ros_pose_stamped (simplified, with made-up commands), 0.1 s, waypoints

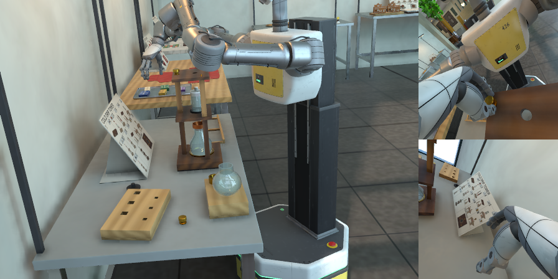R 441 -521 315, 0 0 -100, 92 39 0, 89, tips 10 -1 133, 26 104 135, 7 104 135, -11 44 71. L 358 -150 408, 0 0 -100, 100 3 0, 19, tips 16 -32 134, 25 -66 135, 6 -68 135, -12 -47 60. Base. Camera 1101 1451 727, -40 -85 -35, -89 45 -7
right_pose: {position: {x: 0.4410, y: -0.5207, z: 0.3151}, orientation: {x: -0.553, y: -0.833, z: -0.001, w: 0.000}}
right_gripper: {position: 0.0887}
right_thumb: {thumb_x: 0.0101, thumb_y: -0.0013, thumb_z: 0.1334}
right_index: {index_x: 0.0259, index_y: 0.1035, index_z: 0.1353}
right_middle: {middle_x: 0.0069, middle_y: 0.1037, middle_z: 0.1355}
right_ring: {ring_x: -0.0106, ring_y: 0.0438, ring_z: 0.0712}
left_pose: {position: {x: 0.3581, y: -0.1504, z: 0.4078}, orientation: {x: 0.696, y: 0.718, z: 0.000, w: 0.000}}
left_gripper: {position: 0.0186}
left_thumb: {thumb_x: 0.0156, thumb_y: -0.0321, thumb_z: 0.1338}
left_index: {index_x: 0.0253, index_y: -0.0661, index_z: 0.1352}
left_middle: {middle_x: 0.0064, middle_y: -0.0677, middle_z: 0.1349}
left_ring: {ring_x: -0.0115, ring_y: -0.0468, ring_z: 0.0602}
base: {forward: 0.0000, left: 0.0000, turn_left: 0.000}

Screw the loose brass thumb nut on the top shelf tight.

right_pose: {position: {x: 0.4412, y: -0.5199, z: 0.3154}, orientation: {x: -0.553, y: -0.833, z: 0.000, w: 0.000}}
right_gripper: {position: 0.0889}
right_thumb: {thumb_x: 0.0104, thumb_y: -0.0013, thumb_z: 0.1334}
right_index: {index_x: 0.0263, index_y: 0.1036, index_z: 0.1353}
right_middle: {middle_x: 0.0068, middle_y: 0.1041, middle_z: 0.1354}
right_ring: {ring_x: -0.0107, ring_y: 0.0438, ring_z: 0.0713}
left_pose: {position: {x: 0.3576, y: -0.1497, z: 0.4083}, orientation: {x: 0.408, y: 0.913, z: 0.002, w: 0.001}}
left_gripper: {position: 0.0213}
left_thumb: {thumb_x: 0.0157, thumb_y: -0.0316, thumb_z: 0.1336}
left_index: {index_x: 0.0255, index_y: -0.0681, index_z: 0.1352}
left_middle: {middle_x: 0.0064, middle_y: -0.0694, middle_z: 0.1349}
base: {forward: 0.0001, left: -0.0006, turn_left: 0.001}
